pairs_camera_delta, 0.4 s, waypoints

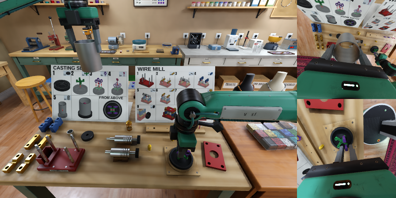R 115 190 480, 0 84 54, -3 54 -84, 18. L -219 -181 472, 0 83 56, 100 5 -8, 76. Base. Camera 1366, 0 -83 -55

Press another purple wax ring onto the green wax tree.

R: position x=+15 y=-51 z=+23 rotation rx=+0.1 ry=+0.0 rz=+0.0 grip=+5 | L: position x=+0 y=-1 z=-1 grip=-10 | base forward=+0 left=+0 turn_left=+0.0
